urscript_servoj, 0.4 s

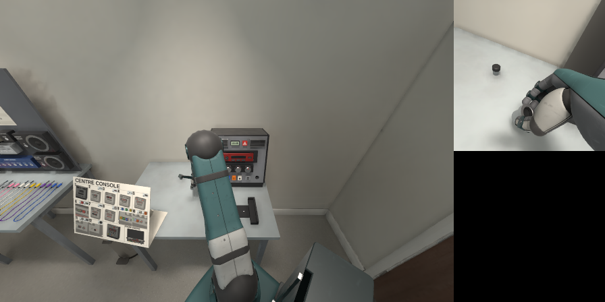R joints 29 35 116 -10 36, 567 -248 95, 28 25 -93, 54 -84 -6, 23, tips 15 28 124, 21 65 125, 4 68 125. Torso joints 600. Base. Head -50 36. Camera -3 106 808, 52 -62 -58, -77 -64 0
servoj([0.5122, 0.6095, 2.0200, -0.1695, 0.6326])
rq_move(193)
set_thumb([0.015, 0.028, 0.124])
set_index([0.021, 0.065, 0.125])
set_middle([0.004, 0.068, 0.125])
set_torso([0.600])
set_base([0.000, 0.000, 0.0000])
set_head([-0.8719, 0.6220])

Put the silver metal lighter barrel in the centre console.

servoj([0.6249, 0.5605, 2.1772, -0.2691, 0.9864])
rq_move(232)
set_thumb([0.017, 0.047, 0.118])
set_index([0.020, 0.053, 0.121])
set_middle([0.004, 0.059, 0.122])
set_base([0.000, 0.000, 0.0002])
set_head([-0.8741, 0.6220])
